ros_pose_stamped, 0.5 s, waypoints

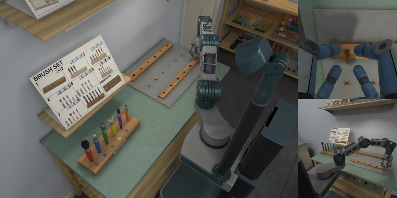R 469 -540 72, 0 0 -100, 70 71 0, 40, tips 0 -29 157, 29 0 157, 0 30 157, -30 0 157. Base. Camera -86 751 1184, 39 -52 -76, -80 -60 0
pose: {position: {x: 0.4686, y: -0.5399, z: 0.0720}, orientation: {x: 0.381, y: 0.925, z: 0.001, w: 0.001}}
gripper: {position: 0.0403}
thumb: {thumb_x: 0.0000, thumb_y: -0.0294, thumb_z: 0.1571}
index: {index_x: 0.0294, index_y: 0.0000, index_z: 0.1569}
middle: {middle_x: 0.0000, middle_y: 0.0298, middle_z: 0.1575}
ring: {ring_x: -0.0297, ring_y: 0.0000, ring_z: 0.1571}
base: {forward: 0.0000, left: 0.0000, turn_left: 0.000}

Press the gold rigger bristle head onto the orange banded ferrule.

pose: {position: {x: 0.4678, y: -0.5399, z: 0.0458}, orientation: {x: 0.380, y: 0.925, z: 0.001, w: 0.001}}
gripper: {position: 0.0404}
thumb: {thumb_x: 0.0000, thumb_y: -0.0298, thumb_z: 0.1566}
index: {index_x: 0.0304, index_y: 0.0000, index_z: 0.1565}
middle: {middle_x: 0.0000, middle_y: 0.0297, middle_z: 0.1575}
ring: {ring_x: -0.0296, ring_y: 0.0000, ring_z: 0.1572}
base: {forward: 0.0000, left: 0.0001, turn_left: 0.000}
